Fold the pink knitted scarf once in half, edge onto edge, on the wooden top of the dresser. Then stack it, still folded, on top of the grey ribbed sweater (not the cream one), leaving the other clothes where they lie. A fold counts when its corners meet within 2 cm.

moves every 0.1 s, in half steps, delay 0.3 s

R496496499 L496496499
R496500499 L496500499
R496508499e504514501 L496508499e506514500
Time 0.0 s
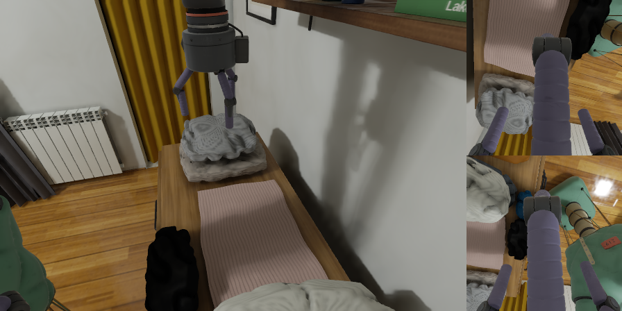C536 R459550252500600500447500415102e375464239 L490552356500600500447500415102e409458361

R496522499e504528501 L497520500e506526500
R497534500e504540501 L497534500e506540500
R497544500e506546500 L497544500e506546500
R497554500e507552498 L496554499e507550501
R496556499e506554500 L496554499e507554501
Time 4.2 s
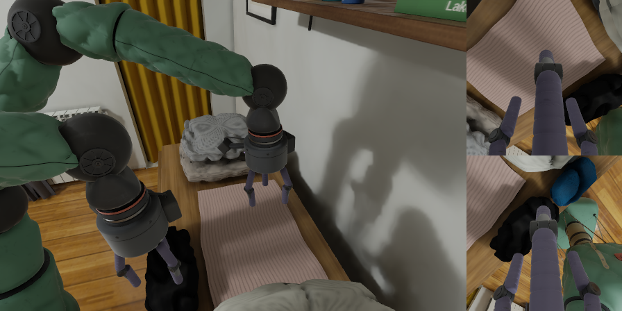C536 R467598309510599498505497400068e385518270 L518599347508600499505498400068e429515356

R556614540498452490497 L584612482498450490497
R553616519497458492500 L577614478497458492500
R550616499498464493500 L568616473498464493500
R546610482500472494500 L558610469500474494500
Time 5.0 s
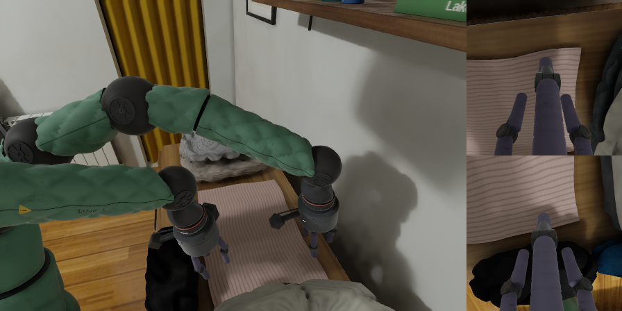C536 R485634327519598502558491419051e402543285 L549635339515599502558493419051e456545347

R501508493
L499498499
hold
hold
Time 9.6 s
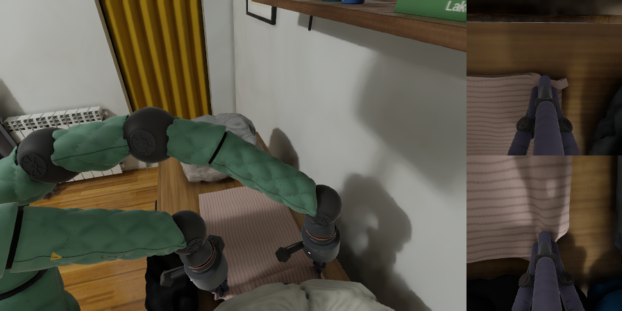C536 R488650323521598505565490424007e407552282 L551650336517598503565491425007e461555344

R488390564512496505500 L485388570492500485500
R488386567513496504500 L484386574492500482500
R486384566514496505500 L487382571491500481500
R488378552516496506500 L487378559491500481500
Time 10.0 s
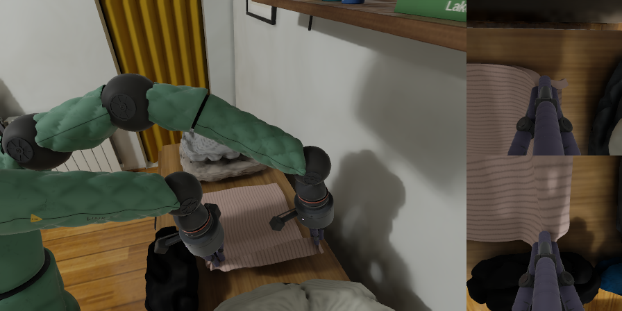C536 R487632333519598509566494425007e403545285 L549632346524597501565485425007e454542350

R490372534516496506500 L489370542489500479500
R494366516517496505500 L491366522489500479500
R496364502517496505500 L493362507488500478500
R498364493517498505500 L496362499489500479500
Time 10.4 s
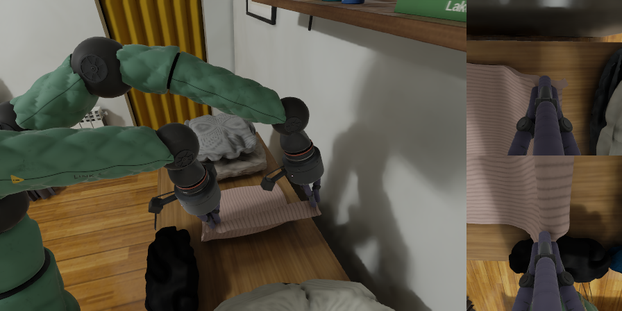C536 R485611344515597518568503426007e400540288 L547611358535594495562473427007e443529358

R499368486516498503500 L498362493491500481500
R499372480514500496500 L501366482492500488500
R500378473511500491500 L502366474
R501386469508500488500 L504376469
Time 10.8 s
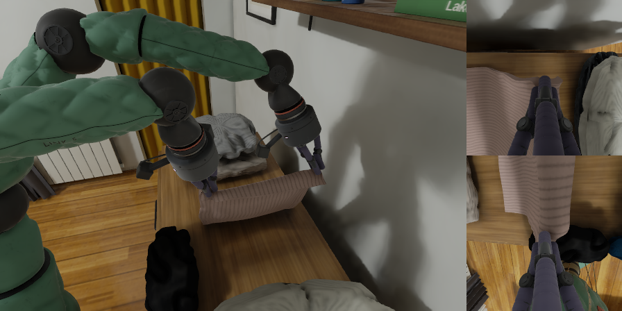C536 R485587344512595528569512428007e399536287 L546587360547587489558460429007e432519361

R501402469507500490500 L504388471
R500424476505502491500 L505416477
R499446483504502493500 L502438483
R495470490 L498466490
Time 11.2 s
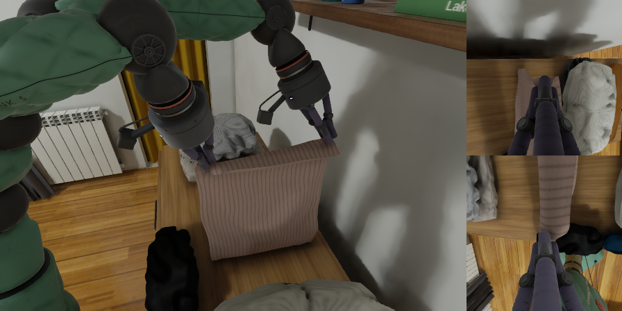C536 R486566340517593534570513429007e398533284 L547564356551585486556456430007e428515359

hold
R494494497 L496494499
L497496500
hold
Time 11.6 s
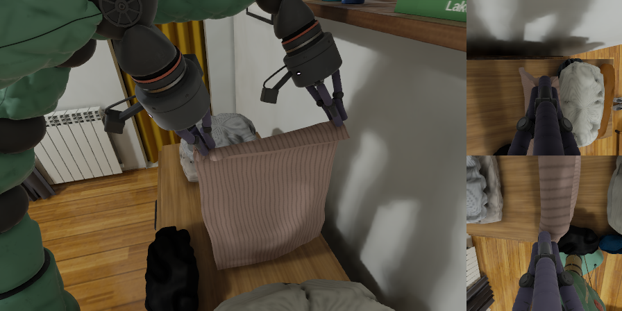C536 R486557337521591535569512429007e398531282 L548554353550585486556456430007e430515357

hold
hold
R491498498
hold
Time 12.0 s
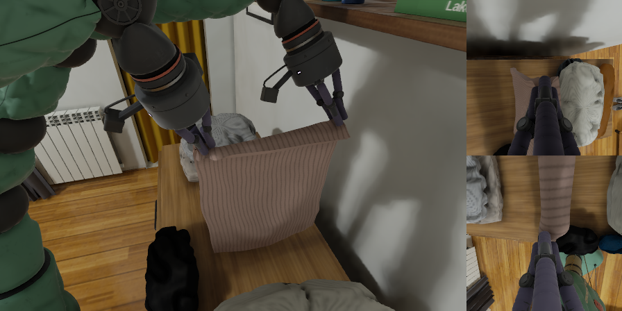C536 R487557337521591535569512429007e398531282 L548554353550585486556456430007e430515357

hold
hold
hold
hold
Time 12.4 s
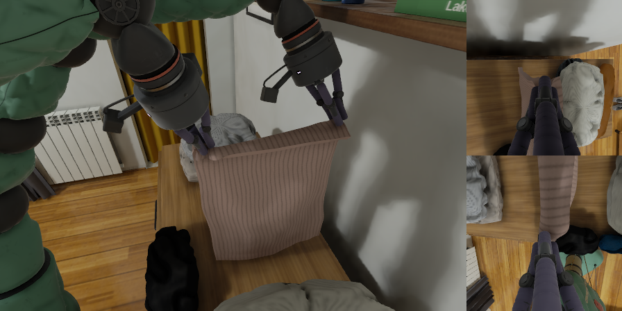C536 R486557337521591536569512429007e397530282 L548554353550585486556456430007e430515357

hold
hold
hold
hold
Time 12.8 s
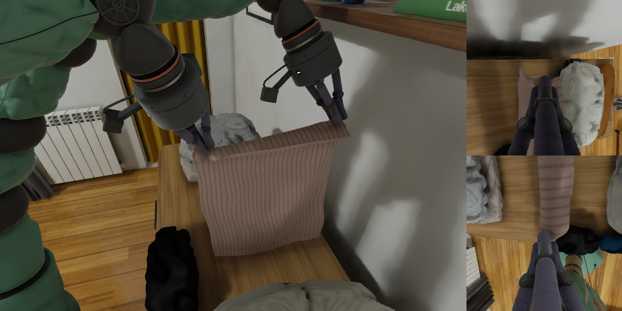C536 R486557337521591535569512429007e397530282 L548554353550585486556456430007e430515357

hold
hold
hold
hold
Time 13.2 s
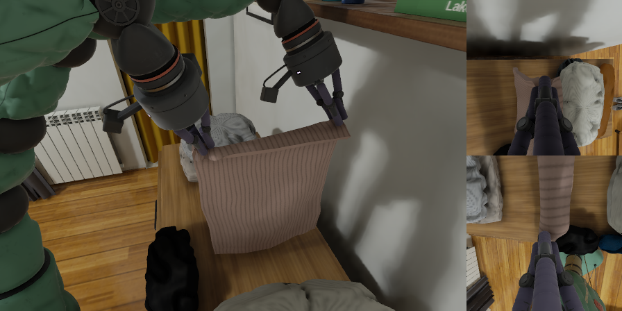C536 R486557337521591535569512429007e397530282 L548554353550585486556456430007e430515357

hold
hold
hold
hold
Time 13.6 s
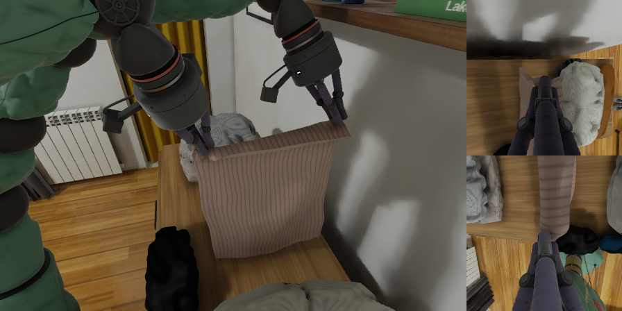C536 R486557337521591535569512429007e397530282 L548554353550585486556456430007e430515357

hold
hold
hold
hold
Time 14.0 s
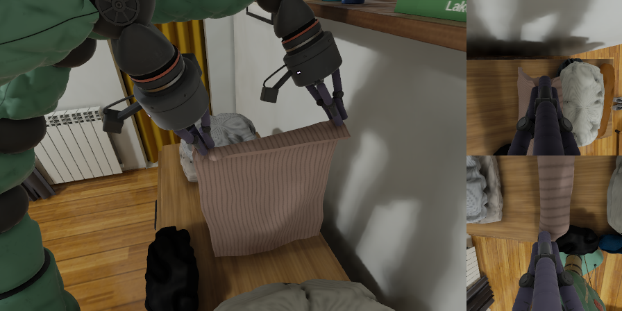C536 R486557337521591535569512429007e397530282 L548554353550585486556456430007e430515357

hold
hold
hold
hold
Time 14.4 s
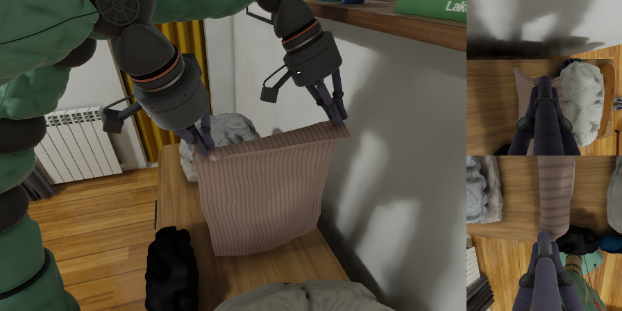C536 R486557337521591535569512429007e397530282 L548554353550585486556456430007e430515357

hold
hold
hold
hold
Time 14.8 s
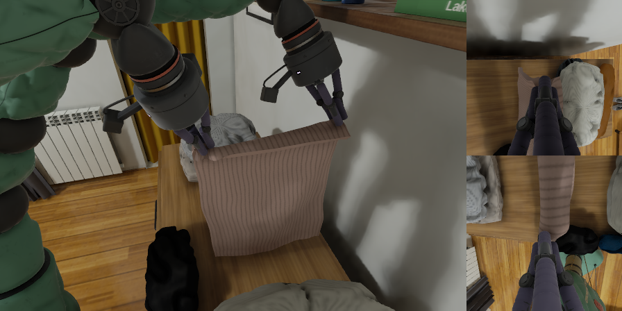C536 R486557337521591535569512429007e397530282 L548554353550585486556456430007e430515357

hold
hold
hold
hold
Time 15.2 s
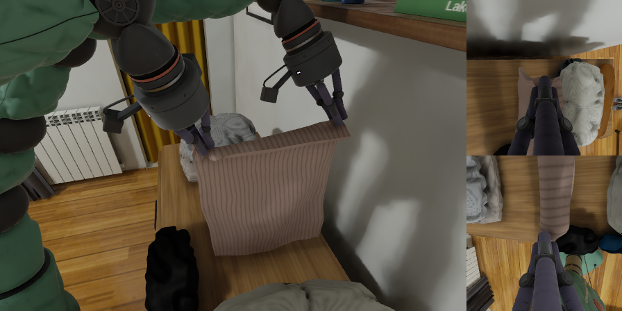C536 R486557337521591535569512429007e397530282 L548554353550585486556456430007e430515357

hold
hold
R494518500499498504500 L497516500
R493540505496498510500 L496540504
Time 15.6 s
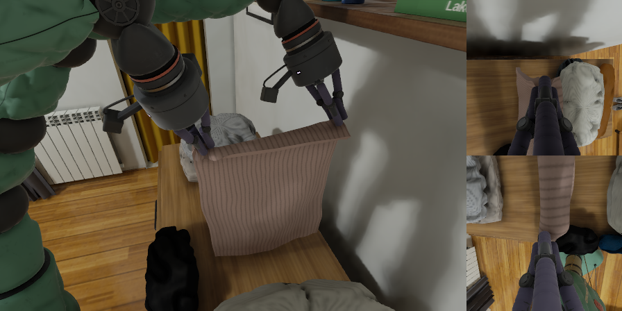C536 R486557337521591535569512429007e397530282 L548554353550585486556456430007e430515357

R490562520495498512500 L492560520
R488568537495498512500 L488566537
R480562555 L483558555
R478554566 L479550568
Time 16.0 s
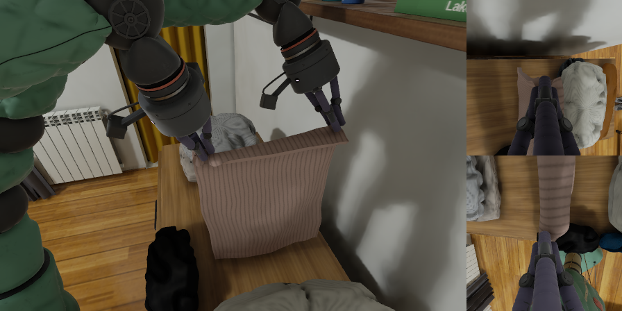C536 R486562338518592534569513429007e398532283 L548559354550585486556456430007e430515357

R475542572 L480542573
R475542575 L478542575
R475544575 L478542575
R475546575 L477548576
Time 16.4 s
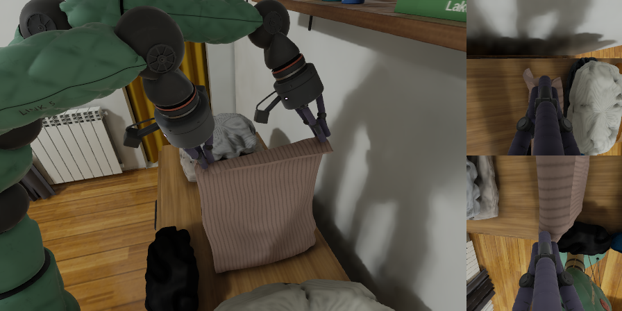C536 R484573348513594533569515429007e400537288 L545570364550585486556456430007e427515361

R474556579504500498500 L478558580
R474564585 L477568585
R473572589506500497500 L476578589
R472576591504500496500 L475582590
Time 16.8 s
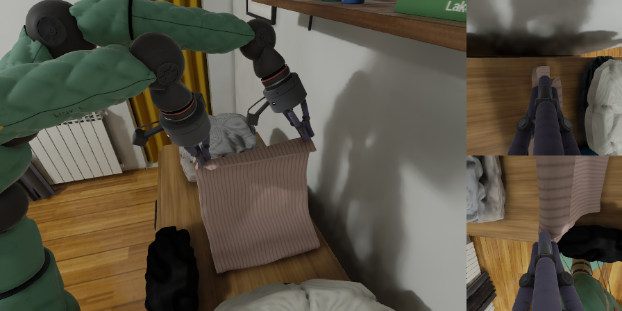C536 R481582362513594532569514429007e399541296 L542579378550585486556455430007e426516365

R472576591505500494500 L476584592
R472578588 L475584588
R475586578506500497500 L478592578
R480594560503500500500 L484598559
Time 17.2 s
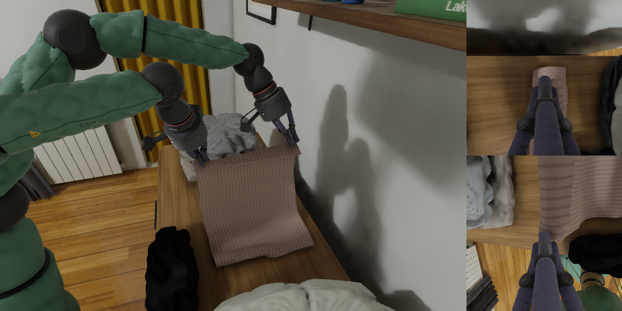C536 R477595378515593534570515430007e397546303 L538594394550585486556455430007e427520371

R491602519499500501500 L492608517
R502606477494500503500 L503606476503498503500
R510598439490500505500 L513598439506498505500
R514588416487500505500 L517588416506498508500
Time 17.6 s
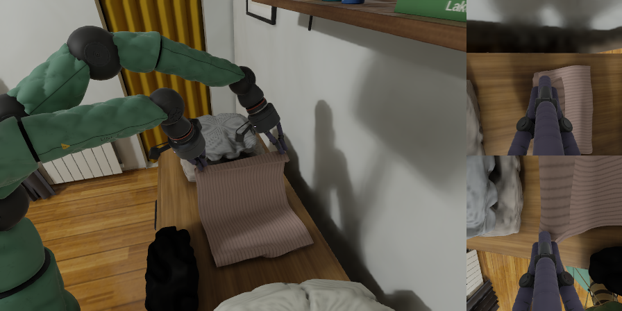C536 R474612391516592535570515430007e396556312 L535612408550585486556455430007e430528378

R518578403485500502500 L521576403503500511500
R519570399483500501500 L522566398501500514500
R519556399483502498500 L525552398497502516500
R519542401483502495500 L524538403494502516500
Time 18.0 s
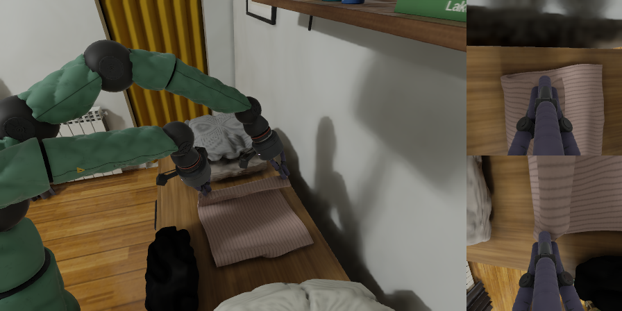C536 R476630381514595529569512429007e399560309 L538630397547588488558460430007e436534377

R514528419486502495500 L519524420494502513500
R510516439487502496500 L513512441495502509500
R503506464 L504504469497502506500
R498502485496500499500 L499500486
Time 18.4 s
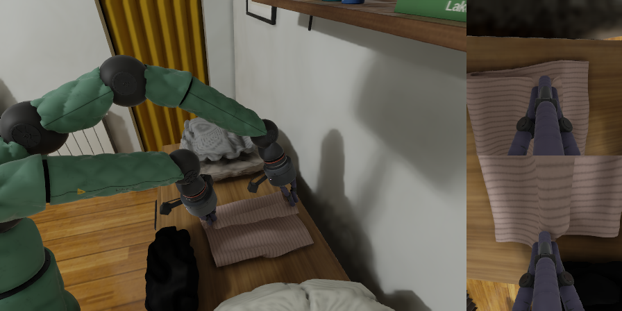C536 R480641363515597520569504427007e402558302 L542641379537592486562464430007e444540371

R496498496
hold
hold
hold
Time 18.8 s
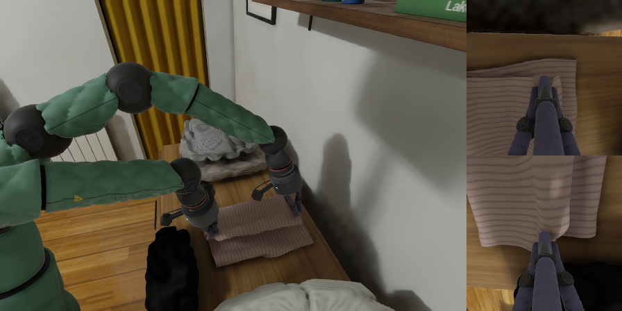C536 R481643357516597516568500427007e402557299 L544642373533593484562466430007e447542369

R497474500501500501500 L497474500501498496500
R496450502504500501500 L497450503503498494500
R496414502509500502500 L496416504505498488500
R493390502512498505500 L494394503506498487500
R496372502513498506500 L496374502506498484500
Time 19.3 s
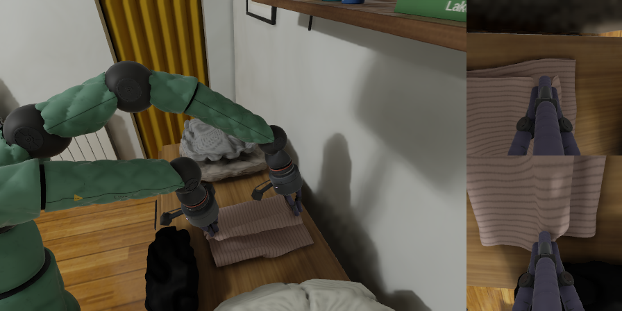C536 R482641357516597516568501427007e402556299 L544640373535593485562465430007e447542369

R497364500513498506500 L497364500505498486500
R497360494510498504500 L498358496502498489500
R498362487507500504500 L498356490498500490500
R498362485506500503500 L501356484497500492500
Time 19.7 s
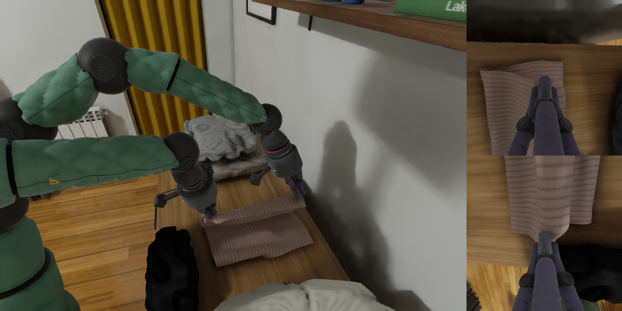C536 R481622358513596523569508428007e401548296 L543622374542590488560463429007e439531367

R501364482506500503500 L501356484497500492500
R500364479507498501500 L503356479497500492500
R501364472507500498500 L504358474
R504366460507500495500 L507364463498502496500
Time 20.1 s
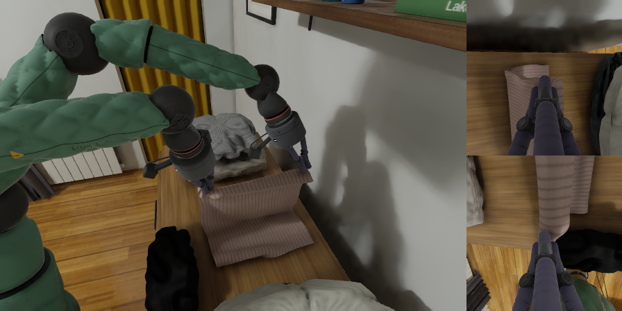C536 R482597356512595528569513429007e399541293 L543597372548587488558459430007e431521365

R506370446507502490500 L509372449
R509384427507502490500 L513386429
R511398413507502490500 L518402411
R515426400504500493500 L521426400
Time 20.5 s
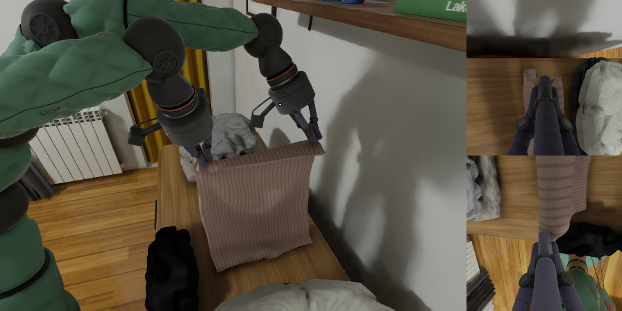C536 R483572351514594532569514429007e400540292 L544572367551585487556456430007e426516363

R516452399e513496453 L522450398
R513472414499500499500 L517468416
R508482437 L513480439499500499500
R501490466 L505486467
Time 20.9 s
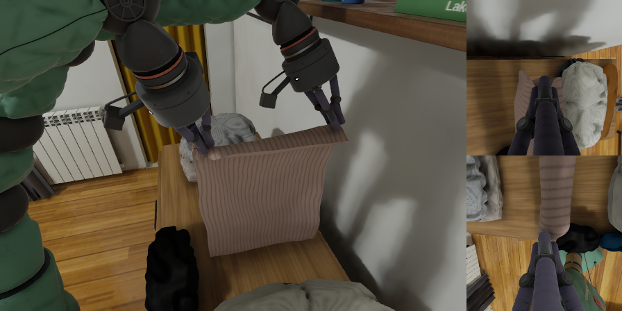C536 R487556335519592535569512429007e400534284 L548556351550585487556456430007e429515357

hold
hold
L496496499
hold
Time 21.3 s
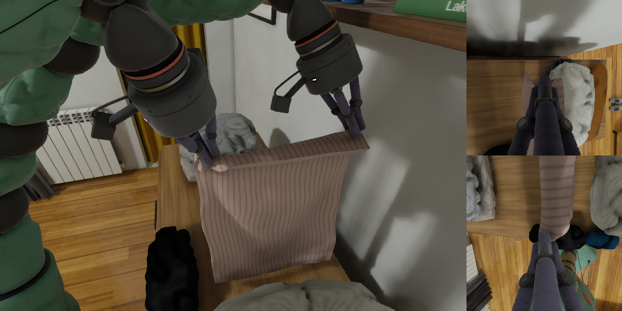C536 R489553325520592534570512429007e402536280 L551553341550585487556456430007e433517352

hold
R491498498
hold
hold
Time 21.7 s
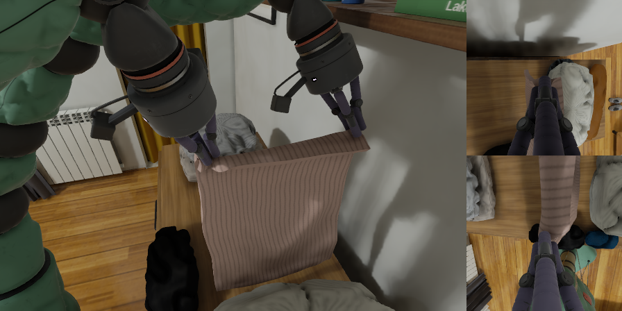C536 R489553325520592534569512429007e403536280 L551553341551585486556456430007e433517352

hold
hold
hold
hold
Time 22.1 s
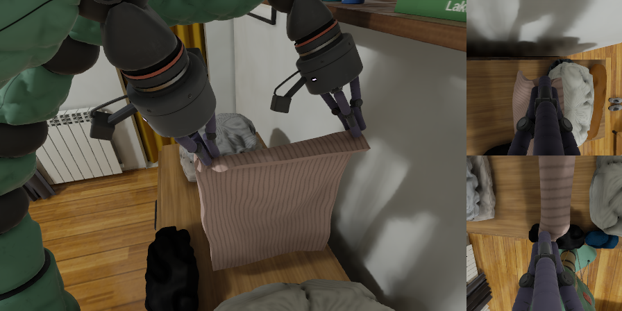C536 R489553325520592534569512429007e403536280 L551553341551585486556455430007e433517352

hold
hold
hold
hold
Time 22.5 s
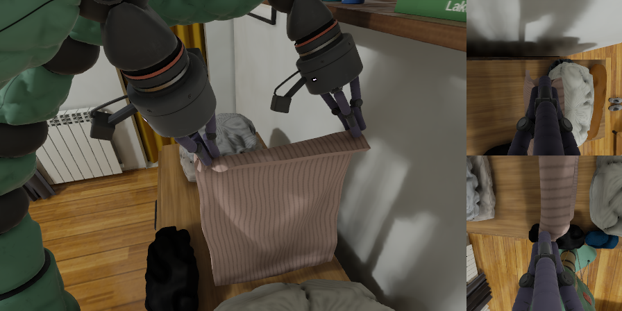C536 R489553325520592534569512429007e403536280 L551553341551585486556455430007e433517352

hold
hold
hold
hold
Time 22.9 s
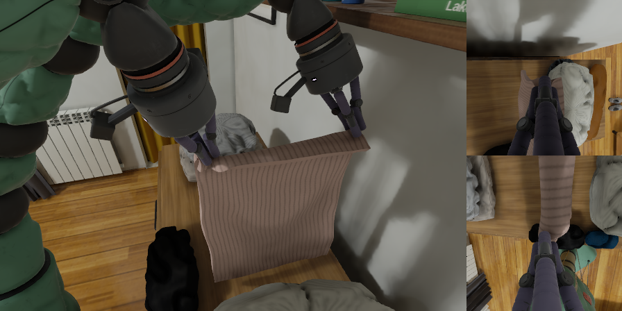C536 R489553325520592534569512429007e402536280 L551553341551585486556455430007e433517352

hold
hold
hold
hold
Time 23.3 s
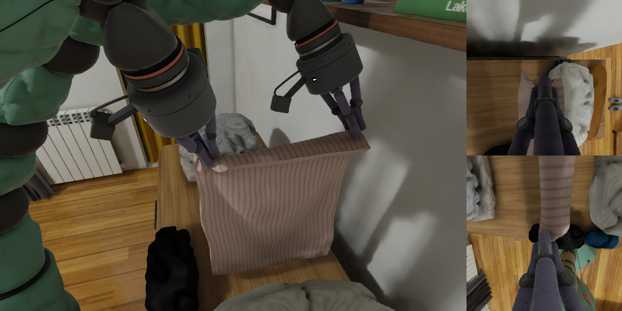C536 R489553325520592534569512429007e402536280 L551553341551585486556455430007e433517352

hold
hold
hold
hold
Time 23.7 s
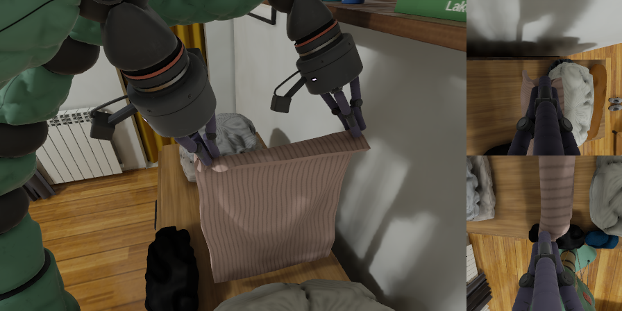C536 R489553325520592534569512429007e402536280 L551553341551585486556455430007e433517352

hold
hold
hold
hold
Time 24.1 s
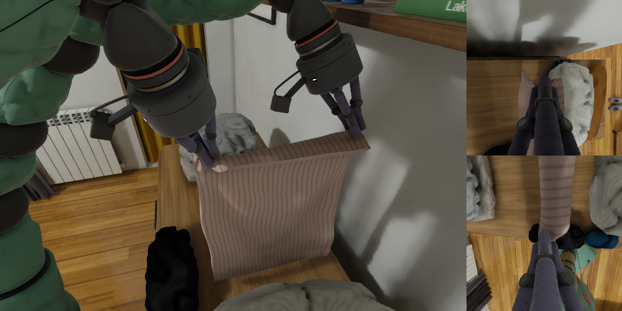C536 R489553325520592534569512429007e402536280 L551553341551585486556455430007e433517352

hold
hold
hold
hold
